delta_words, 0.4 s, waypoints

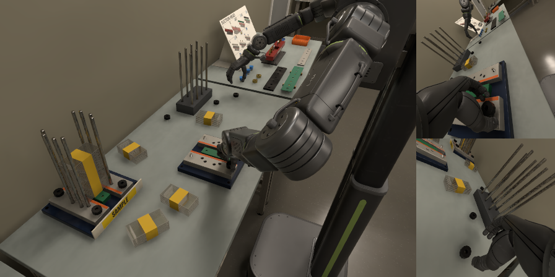R 144 603 1247, 0 100 0, -97 0 -25, 45, tips 13 11 105, 17 69 105, 3 69 105, -11 69 102, -23 71 91. L 80 634 688, 0 100 1, 12 1 -99, 40, tips 12 -12 104, 20 -66 106, 5 -65 105, -8 -34 55, -18 -33 50. Base. Camera 691, 0 61 79, 100 -1 0

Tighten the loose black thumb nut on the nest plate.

R right 0 open 1t500500500i500500500m500500500r500501500l500500500 L left 1 near 3 ccw 10 close 1t500501500i500501500m500501500r500500499l500500499 B500500500
